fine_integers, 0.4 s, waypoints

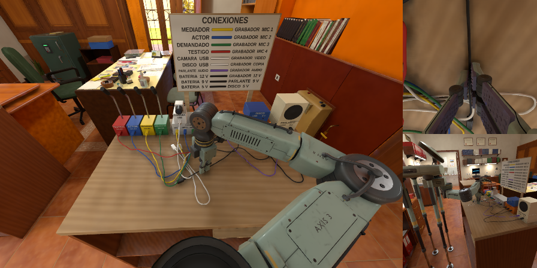R 591 -8 19, 0 0 -100, -86 -51 0, 3. Base. Head 0 41. Camera 240 0 506, 75 0 -66, 0 -100 0
59119,-849,1856,27322,-15505,-55,273,0,0,0,9,7191

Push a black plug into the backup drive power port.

59019,-748,2050,27263,-15470,315,2,-2,-3,-2,14,7194
